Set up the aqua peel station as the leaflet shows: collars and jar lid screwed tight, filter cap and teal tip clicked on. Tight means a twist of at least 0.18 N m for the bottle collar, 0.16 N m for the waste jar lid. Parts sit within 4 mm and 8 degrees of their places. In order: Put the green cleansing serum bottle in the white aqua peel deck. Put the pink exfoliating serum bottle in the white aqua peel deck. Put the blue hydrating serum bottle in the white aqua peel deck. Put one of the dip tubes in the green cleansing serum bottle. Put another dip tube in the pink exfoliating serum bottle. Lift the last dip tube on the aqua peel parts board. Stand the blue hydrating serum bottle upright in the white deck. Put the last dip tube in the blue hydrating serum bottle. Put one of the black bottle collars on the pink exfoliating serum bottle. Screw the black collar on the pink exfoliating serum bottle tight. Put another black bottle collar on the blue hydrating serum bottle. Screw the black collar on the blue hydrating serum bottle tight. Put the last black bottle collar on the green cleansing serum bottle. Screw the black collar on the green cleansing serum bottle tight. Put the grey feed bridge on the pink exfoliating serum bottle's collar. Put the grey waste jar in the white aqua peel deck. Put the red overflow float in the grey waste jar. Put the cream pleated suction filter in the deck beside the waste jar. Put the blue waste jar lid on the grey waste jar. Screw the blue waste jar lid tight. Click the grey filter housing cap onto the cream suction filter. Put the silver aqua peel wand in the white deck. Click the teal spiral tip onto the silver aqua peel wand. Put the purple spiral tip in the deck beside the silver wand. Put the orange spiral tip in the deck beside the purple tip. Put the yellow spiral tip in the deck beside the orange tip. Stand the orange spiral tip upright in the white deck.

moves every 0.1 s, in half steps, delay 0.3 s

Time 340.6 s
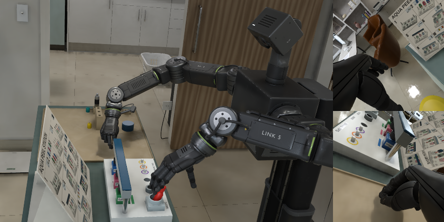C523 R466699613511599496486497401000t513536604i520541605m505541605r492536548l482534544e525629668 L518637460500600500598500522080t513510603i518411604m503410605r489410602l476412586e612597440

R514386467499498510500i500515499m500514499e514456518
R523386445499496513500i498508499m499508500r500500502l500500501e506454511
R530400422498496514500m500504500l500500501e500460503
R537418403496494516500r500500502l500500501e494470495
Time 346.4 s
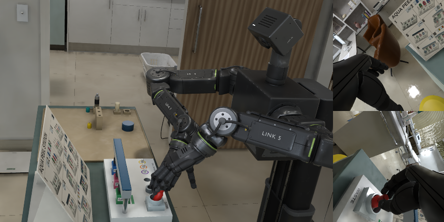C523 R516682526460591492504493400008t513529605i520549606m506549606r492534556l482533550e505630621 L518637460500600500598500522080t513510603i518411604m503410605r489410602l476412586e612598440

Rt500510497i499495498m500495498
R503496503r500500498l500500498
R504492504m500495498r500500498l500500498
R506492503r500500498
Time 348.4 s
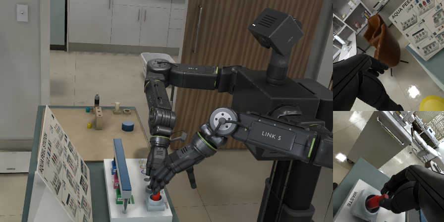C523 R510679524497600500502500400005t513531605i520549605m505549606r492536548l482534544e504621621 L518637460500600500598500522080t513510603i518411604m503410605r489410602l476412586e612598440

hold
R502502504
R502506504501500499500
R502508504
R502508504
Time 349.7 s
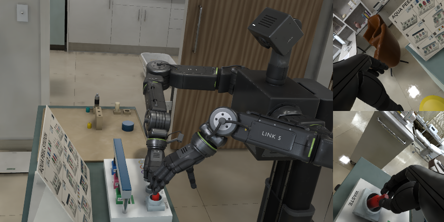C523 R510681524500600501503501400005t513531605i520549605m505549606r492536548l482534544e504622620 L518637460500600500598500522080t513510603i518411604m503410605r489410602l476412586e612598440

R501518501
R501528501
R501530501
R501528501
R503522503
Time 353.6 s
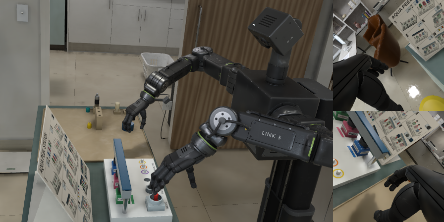C523 R485677621500600499415500447047t512509604i520569605m506569605r491533556l482533550e555620689 L518637460500600500598500522080t513510603i518411604m503410605r489410602l476412586e612598440

R468504627501538501500
R470506627501540501500
R470506627501540501500e520504502
R470508627501540501500e513506501
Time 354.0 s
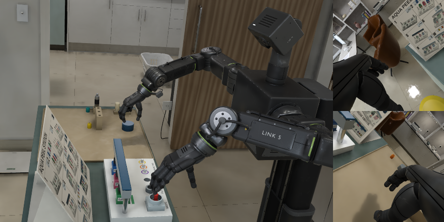C523 R478678643501600499405500468047t512509604i520569605m506569605r491533556l482533550e563620691 L518637460500600500598500522080t513510603i518411604m503410605r489410602l476412586e612598440

R471506630501540501500e504504498
R466504629503540500500e493500496
R462502628503538500500e480500495
R460502626503538500500
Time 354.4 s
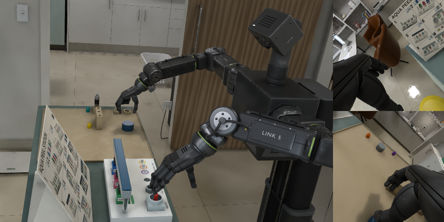C523 R473680666500600499400500492047t512509604i520569605m506569605r491533556l482533550e566621692 L518637460500600500598500522080t513510603i518411604m503410605r489410602l476412586e612598440

R462504628501540501500
R465504628501540501500
R466506626501540501500
R470508616503536500500
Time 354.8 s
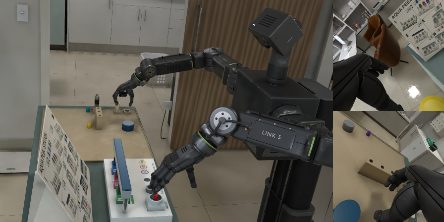C523 R466681689501600499401501515047t512509604i520569605m506569605r491533556l482533550e561621691 L518637461500600500598500522080t513510603i518411604m503410605r489410602l476412586e612598440

R473512600504532501500
R480520569504524501500
R489526539
R495520514501506501500
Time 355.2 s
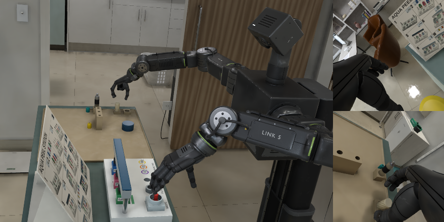C523 R461682710501600499407501538047t512510604i520569605m506569605r491533556l482533550e552621688 L518637461500600500598500522080t513510603i518411604m503410605r489410602l476412586e612598440

hold
R501502499501502501500
hold
R501498499
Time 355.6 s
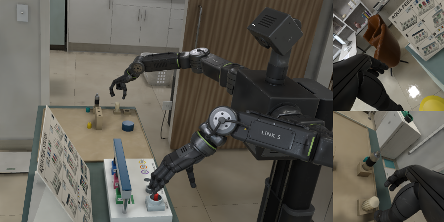C523 R458686718501600499411501545047t512510604i520569605m506569605r491533556l482533550e548622686 L517637461500600500598500522080t513510603i518411604m503410605r489410602l476412586e612598440

R501498499
R501506496
R503518494
R501530493
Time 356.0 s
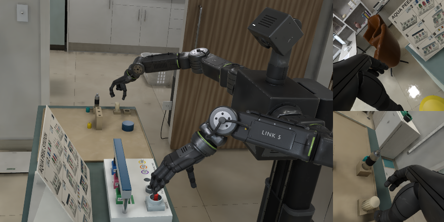C523 R458686717500600500411500546047t512510604i520569605m506569605r491533556l482533550e548622686 L518637461500600500598500522080t513510603i518411604m503410605r489410602l476412586e612598440

R500536494
R501534496e481506494
R501526499e485502492
R503514500
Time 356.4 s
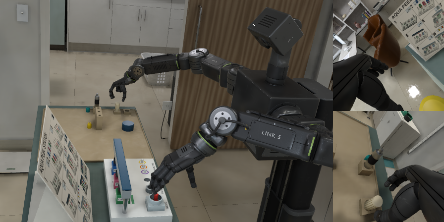C523 R458690717500600500411500546047t512510604i520569605m506569605r491533556l482533550e547623685 L518637461500600500598500522080t513510603i518411604m503410605r489410602l476412586e612598440

hold
hold
Rt500504500i500497500m500497500
Rt500509500i500491500m500491500
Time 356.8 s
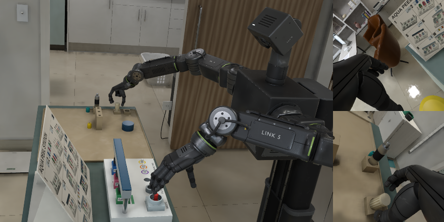C523 R458695716500600500411500546047t512510604i520569605m506569605r491533556l482533550e545624685 L518637461500600500598500522080t513510603i518411604m503410605r489410602l476412586e612598440

Rt500512500i500488500m500488500
Rt500511500i499488500m500488500
Rt500510500i499492500m500489500
Rt500508501i500494500m500494500
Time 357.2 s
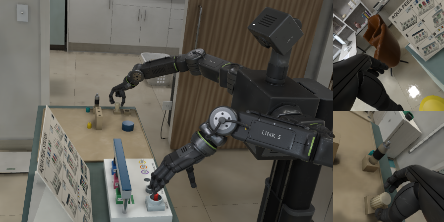C523 R458695717500600500411500546031t512517604i520560605m506561606r491533556l482533550e545624685 L518637461500600500598500522080t513510603i518411604m503410605r489410602l476412586e612598440

Rt500498500i500499500m500499499
Rt501503498i500498499m499497498r500500499
Rt501508497i499496499m499495498r500500497l501501498
Rt501510497i499496498
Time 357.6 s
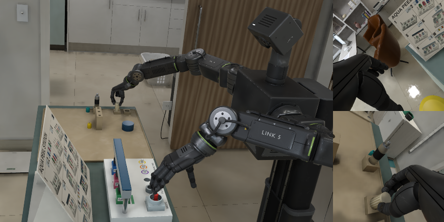C523 R458695716500600500411500546017t512523605i520553606m506554606r491533556l482533550e545624685 L518637461500600500598500522080t513510603i518411604m503410605r489410602l476412586e612598440

R501496499t500508498i499495499r500500497
R503484497t500506499i500496499l500500498
R503472497r500500498
R504462498i500497499r500500498l500500498
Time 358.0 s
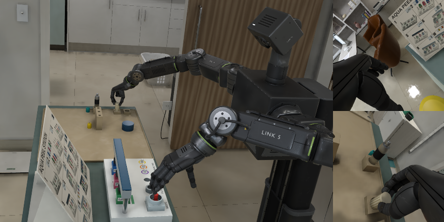C523 R458695716500600500411500546016t513524604i520552605m505553605r491533553l482534548e545624685 L518637461500600500598500522080t513510603i518411604m503410605r489410602l476412586e612598440

R504460498r500501498
R504470498
Rr500501499l500501499
hold
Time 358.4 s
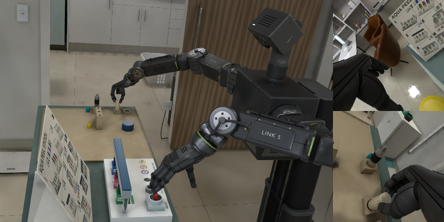C523 R458690716500600500411500546016t512523604i520551605m505552605r491534550l482534545e548622686 L518637461500600500598500522080t513510603i518411604m503410605r489410602l476412586e612598440

hold
Rt500507498r500501499
hold
R503498497
R504498496
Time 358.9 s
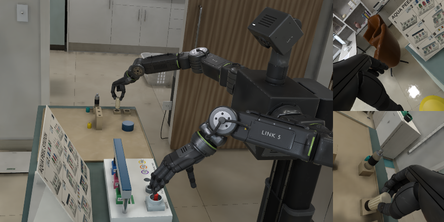C523 R458688716500600500411500546016t512523604i520551605m505552605r492535549l482535544e548622686 L518637461500600500598500522080t513510603i518411604m503410605r489410602l476412586e612597440

hold
hold
hold
R502488483500496500500
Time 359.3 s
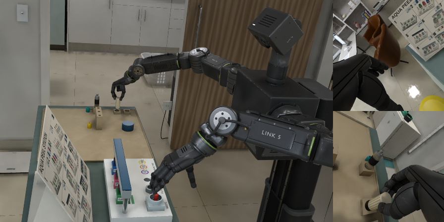C523 R459688716500600500411500546016t512524604i520551605m505552605r492535549l482535544e549622686 L518637461500600500598500522080t513510603i518411604m503410605r489410602l476412586e612598440

R504478463500494500500
R510472430500490500500
R514474402500486500500
R520480380499484499500t501508498i499496499r500501499l500500499
R522484369497482500500t501510498m500495499
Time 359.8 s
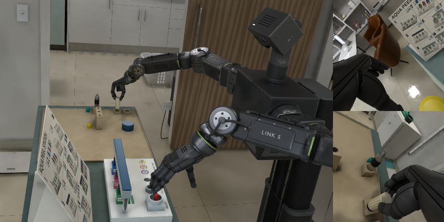C523 R459686712500600500410500544016t512524604i520551605m505552605r492535549l482535544e551621688 L517637461500600500598500522080t513510603i518411604m503410605r489410602l476412586e612597440

R526486364497480500500m500495498
R529488367499480499500i499495499r500500499
R534486368499480499500i499494498
R536484368499482499500t501510497
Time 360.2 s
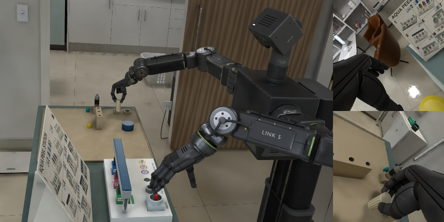C523 R462683691500600500406500535015t512524604i520552605m505552606r492536548l481535544e557621690 L518637461500600500598500522080t513510603i518411604m503410605r489410602l476412586e612597440

R534482365497482500500
R529484361497482500500
R526488361499480499500
R528492363499480499500
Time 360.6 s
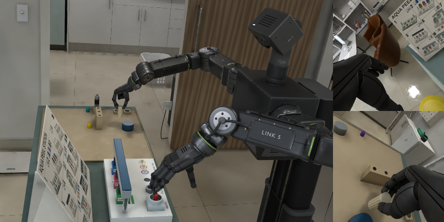C523 R467680668500600500403500524015t512524604i520551605m505552605r492536547l481535543e558620690 L518637460500600500598500522080t513510603i518411604m503410605r489410602l476412586e612597440

R529494364499480499500e451498482
R534496365499480499500e445494477 Le501496501
R537494371499482499500
R540490374499482499500
